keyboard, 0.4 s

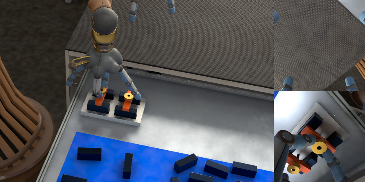R -32 1065 1157, 0 100 0, 22 0 97, 26, tips 0 -23 178, 115 0 177, -1 22 178, -128 0 171. L 94 871 1424, 0 100 0, -33 0 -94, 195, tips 0 110 179, 110 0 179, 0 -110 179, -110 0 179. Camera 1147, 6 68 74, 100 -8 0

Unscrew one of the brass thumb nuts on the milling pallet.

R> q41 x14 thumb 0 -3 1 middle -1 3 2
